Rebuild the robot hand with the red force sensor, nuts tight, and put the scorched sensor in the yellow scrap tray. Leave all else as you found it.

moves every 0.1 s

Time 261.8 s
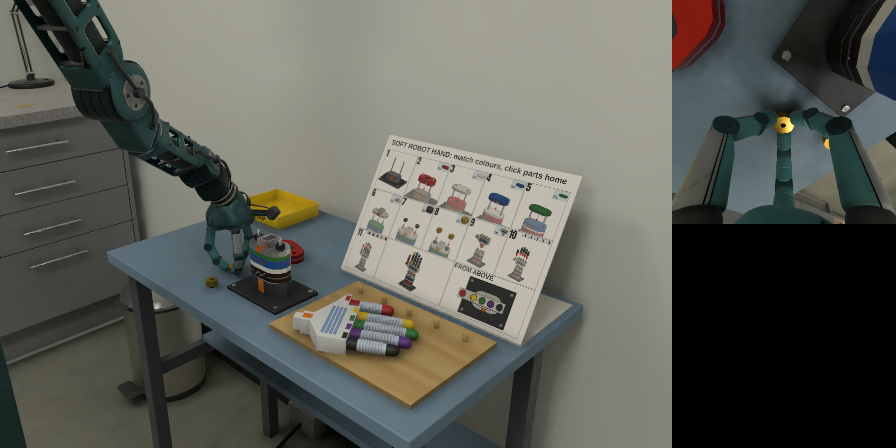C522 R445640546500600500441500419017t500483652i514508651m485508652e416539486

Ri482484487m522483484
Ri482484487m522483484
Ri482484487m522483484
Ri482484487m522483484
Ri482484487m522483484
R500501500i482484487m521483484
Ri482484487m521483484
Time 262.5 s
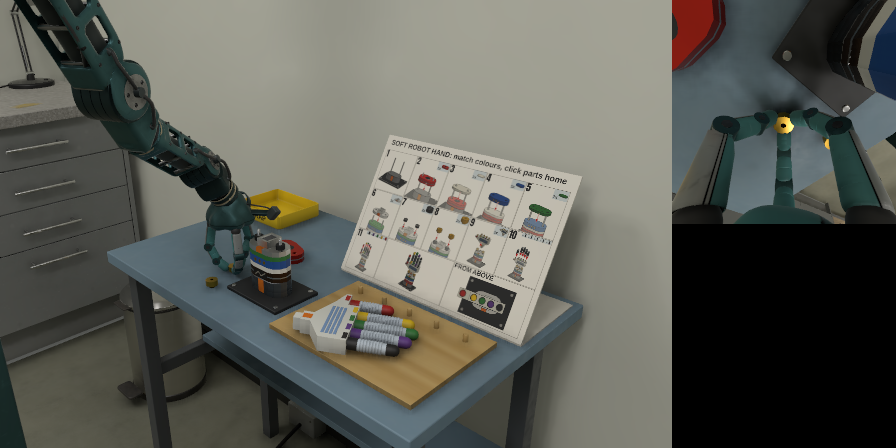C522 R445640546500600500441500419017t500483652i514508651m485508652e416539486

Ri482484487m521483484
Ri482484487m521483484
Rt500518491i485488490m518486488
Rt500507497i494495497m507494496
Rt500499500i501500500m499500500
Rt500499500
Rt500498500i501501500m499501500
Rt500498500i502501500m499501500
Rt500495500i504503500m495503500
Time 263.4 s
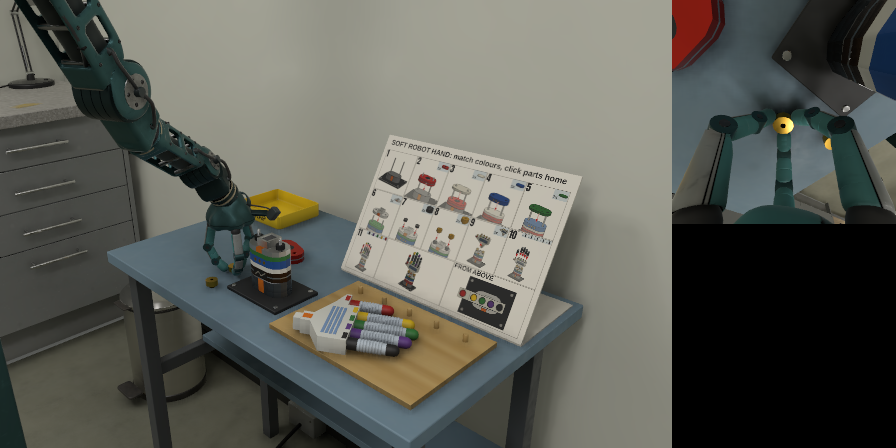C522 R445640546500600500441500419023t500479652i517510652m483510652e416538486

Rt500491500i508505500m492505500
Rt500493500
Ri505503501
hold
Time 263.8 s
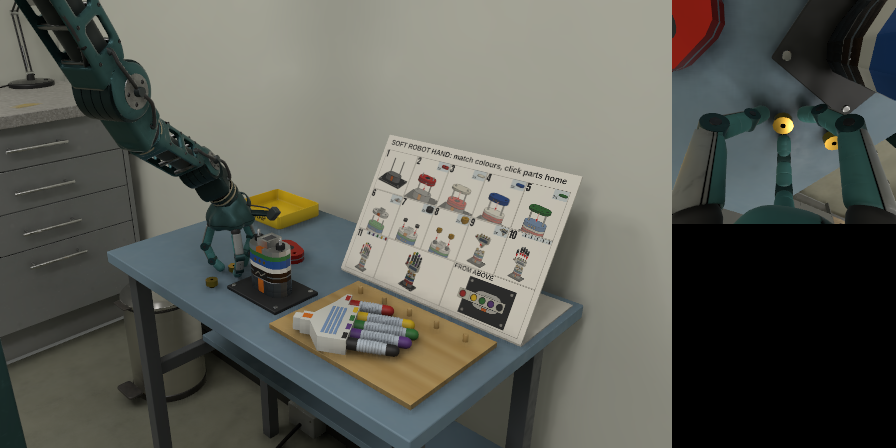C522 R445640546500600500441500419040t500471652i524514652m475514652e416538486

hold
R500491500
R500481500
R500468499
